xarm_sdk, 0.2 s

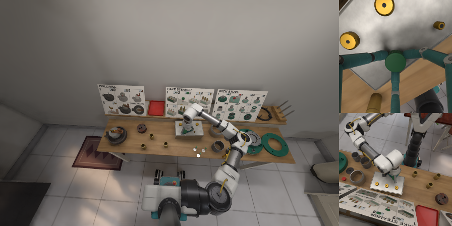R 492 -120 116, 1 0 -100, -93 -38 -1, 29, tips 0 -21 198, 18 10 198, -19 11 199. Base. Camera 72 -4 1079, 54 3 -84, 5 -100 0
arm.set_servo_cartesian([491.7, -119.6, 115.9, -179.7, -0.2, -67.8])
arm.set_gripper_position(143)
arm.move_thumb(0.0, -20.6, 198.0)
arm.move_index(18.4, 9.9, 197.8)
arm.move_middle(-19.0, 10.7, 198.6)
base.move(0.0, 0.0, 0.0)

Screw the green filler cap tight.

arm.set_servo_cartesian([491.6, -119.7, 114.8, -179.7, -0.2, -76.3])
arm.set_gripper_position(71)
arm.move_thumb(0.0, -5.0, 193.7)
arm.move_index(-6.1, -0.1, 188.1)
arm.move_middle(5.2, -3.5, 189.2)
base.move(0.0, 0.2, 0.0)
